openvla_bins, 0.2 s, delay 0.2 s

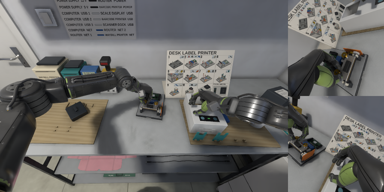R 229 52 541, -26 52 81, -8 -85 52, 29, tips 15 25 125, 23 69 125, 6 69 125, -10 40 66, -22 39 59. L 8 29 655, 1 72 70, -78 44 -44, 10, tips 18 -35 124, 24 -58 125, 5 -62 125, -9 -40 58, -21 -40 53. Base. Head 0 43. Camera 1382, 0 -73 -69

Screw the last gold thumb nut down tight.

128 128 128 128 128 128 78 128 128 128 128 128 128 128 128 128 128 128 128 128 128 128 128 127 129 128 171 170 0 128 128 128 128 128 128 128 128 128 127 127 128 128 128 128 128 128 128 128 128
